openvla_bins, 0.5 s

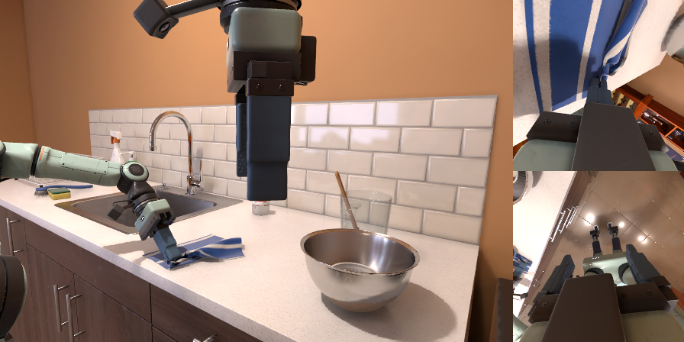R 1 1 281, -1 99 15, 14 15 -98, 94. L -190 191 715, 54 77 -33, 56 -63 -55, 2. Camera 317, 1 -99 -15

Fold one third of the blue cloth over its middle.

128 128 128 128 128 128 255 135 96 121 146 125 148 0
